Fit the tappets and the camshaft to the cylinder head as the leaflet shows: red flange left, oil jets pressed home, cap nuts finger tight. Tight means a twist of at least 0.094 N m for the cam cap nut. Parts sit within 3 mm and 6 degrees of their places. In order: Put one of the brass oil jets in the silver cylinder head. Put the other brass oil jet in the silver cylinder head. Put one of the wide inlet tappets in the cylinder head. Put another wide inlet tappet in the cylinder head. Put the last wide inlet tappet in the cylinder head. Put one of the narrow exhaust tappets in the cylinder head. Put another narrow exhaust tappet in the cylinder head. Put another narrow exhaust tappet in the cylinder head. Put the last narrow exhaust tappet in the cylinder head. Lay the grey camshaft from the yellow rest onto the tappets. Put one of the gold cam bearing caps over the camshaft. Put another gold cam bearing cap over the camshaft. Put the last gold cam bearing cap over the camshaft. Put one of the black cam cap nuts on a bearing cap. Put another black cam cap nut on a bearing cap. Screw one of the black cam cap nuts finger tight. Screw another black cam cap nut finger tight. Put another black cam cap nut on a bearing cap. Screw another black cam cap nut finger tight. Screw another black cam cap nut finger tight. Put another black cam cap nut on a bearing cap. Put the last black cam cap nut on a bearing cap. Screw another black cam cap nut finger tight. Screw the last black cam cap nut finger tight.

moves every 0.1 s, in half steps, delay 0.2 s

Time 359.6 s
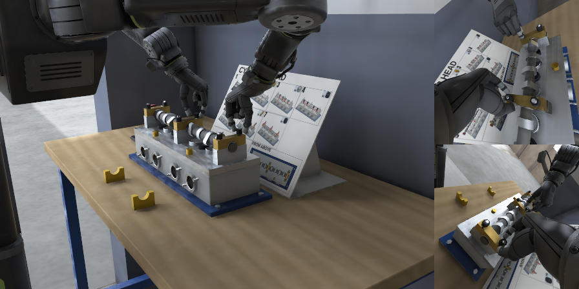C517 R509565494501600500425501566010t512523604i513556606m505536561r492534555l482533550e525494411 L482566537498600501402497520011t513477604i513444605m505463560r492466555l482467549e409490588

R498500498500440500500r500500501 L502496496502434496500
R498500498498454500500t500504501i500494500 L500498498502466498500
R498498498498468500500 Lt500497500
R498498500500482498500t500504500i500493500 L496500500500520500500t500497500
R498498500500492498500t500506500i500493500 L496500498500566502500
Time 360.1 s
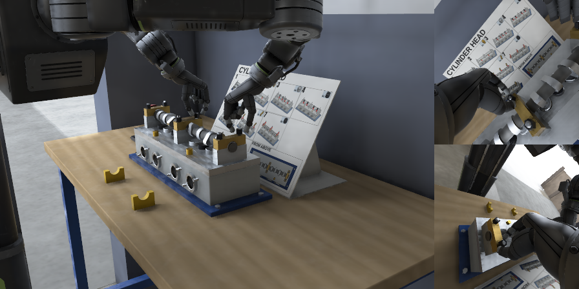C517 R509565494499600500402499519007t512525605i513553606m505536562r492534556l482533550e526499422 L483565537500600500407500462008t513474604i513444605m505463562r492466555l482467550e416497586

R498500500500518498500t500506499i500498499 L498500498500600502500t500497500e447462513
R498500498500558500500i501494498e500492458 L498500500500614502500t500497500
R498500498500588500500t501510496i502488495m500500498r500500498l501500499 L498498500500610500500t500497500e480446502
R498498496500592500500t502516494i503484494m500500497l501500498 L500494500498596498500t500497500
R498498498502584500500i503484493r500500497 L502496500498584498500t500497499i501504499e517458491
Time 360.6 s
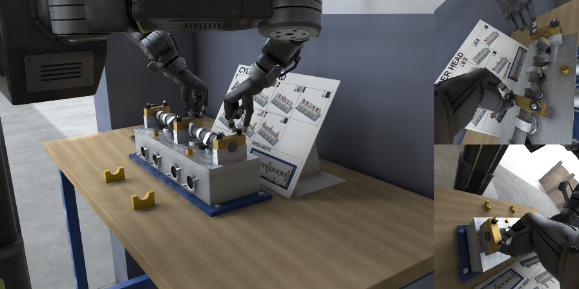C517 R509565495501600500406501534002t512528605i513550606m505536562r492534556l482533550e526499421 L482566537498600501402498521004t513470604i513444605m505463562r492466555l482467550e410492588

R498498498502578500500m500500497l500500498 L506494503498576498500t500492497i501510497m500500498r500500498l501500499e512502497
R500498498502580500500t504515495r500500498l500500498 L506496501498578498500t501487495i502514496m500500497l501500498
R500500498502586500500i502484494m500500497r500500498e492450475 L502496498498584500500r500500497
R500498498502588500500r500500498l500501498e493456485 L500496498496588500500t500487495m500500497l501500498
R496498496502586502500e494492479 L500496496496590500500r500500498l500500498
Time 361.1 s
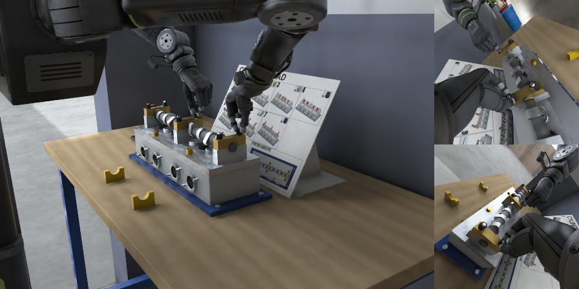C517 R509565495501600499447501585001t511529604i514549605m505537558r492534552l482533546e524493409 L483566538499600502436498577000t514468604i513447605m505463560r492466554l482467548e411488587

R496498496502584502500t503514495m500500498r500500498l500501498 L500496496498588500500i502512496m500500497r500500498l500500498
R496500498502590500500 L501496494500584500500i502513496r500500498l500500498
R498500498500604498500m500500498r500500498l500501498 L499496494500582500500
R498498498502618498500 L499496494500574500500t500487495i501512496m500500498r500500498l500499498e564500476
R498498498502624498500e510548563 L498496496500564500500
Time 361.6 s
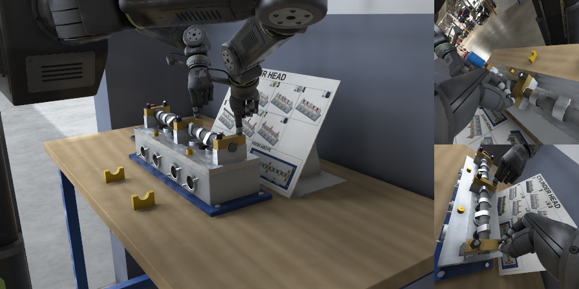C517 R509565495499600499514501599001t512530604i513550606m505537555r492534549l482534544e523493404 L483565538500600501499499600000t514468604i514448605m506463556r492466550l482467545e419497585

R498498498504610496500m500501499r499501499e513520579 L498496496500548502500
R498498498502568496500 L498498496500528502500i502510497m500499498r500499499l500499499
R496498498
R496498498498508498500 L496496496502502500500
Rm500500499r500501499
